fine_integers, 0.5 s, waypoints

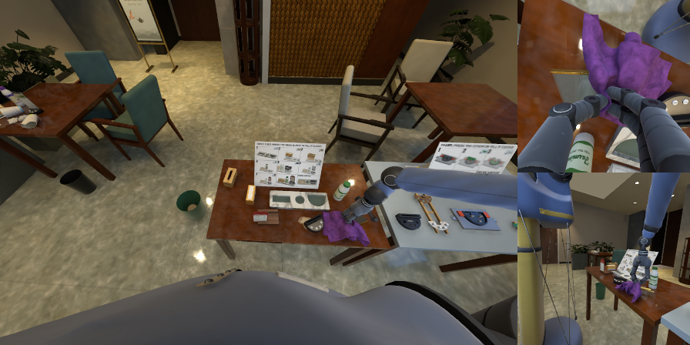R 532 -475 834, -1 1 -100, -36 93 1, 0, tips 0 -4 176, 15 14 178, -15 17 177. Base. Camera 129 -4 1742, 59 5 -80, 8 -100 -1
53213,-47516,83378,5779,-30789,-138,0,0,-422,17582,1517,1422,17784,-1517,1668,17650,0,0,0

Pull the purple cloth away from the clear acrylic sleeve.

53679,-48667,84403,5780,-30784,-123,0,0,1718,16300,1517,-429,16948,-1517,346,17105,1,0,1
